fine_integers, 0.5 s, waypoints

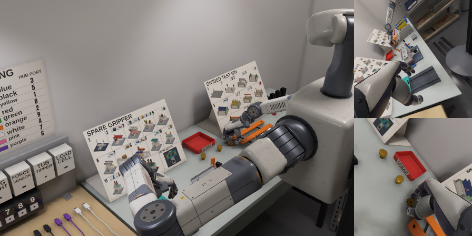R 633 -339 15, 0 0 -100, 91 41 0, 15, tips 15 25 124, 15 69 126, 6 43 74, -10 40 66, -21 39 59. L 414 296 169, 0 0 -100, -9 100 0, 67, tips 15 -6 125, 24 -88 126, 6 -88 125, -10 -40 66, -21 -39 59. Base. Camera -325 947 1059, 63 -60 -50, -69 -72 0
63295,-33870,1526,17116,26323,-5,1547,1520,2531,12417,1521,6851,12576,600,4304,7388,-970,4030,6574,-2150,3930,5908,41435,29642,16862,1434,-31379,35,6746,1527,-576,12454,2395,-8824,12556,646,-8819,12550,-973,-4023,6585,-2115,-3897,5922,0,0,0

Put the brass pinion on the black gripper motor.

63274,-33893,1454,17121,26332,-30,0,1524,3085,12337,1612,6015,12448,584,4339,7337,-972,4034,6589,-2131,3930,5910,41436,29631,16864,1435,-31378,32,6751,1528,-520,12457,2386,-8904,12550,645,-8821,12553,-976,-4028,6603,-2153,-3867,5886,0,2,-1
